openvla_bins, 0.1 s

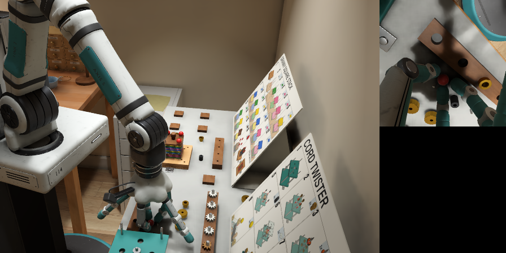R -95 229 897, -2 87 50, 30 -47 83, 22, tips 0 -19 146, 113 -37 129, 11 15 147, -11 15 147, -111 -36 131. Base. Camera 658, 3 -87 -49

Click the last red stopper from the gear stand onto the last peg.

128 128 128 128 128 128 30 128 129 128 128 128 128 126 126 128 129 126 128 128 128 128 128 128 128
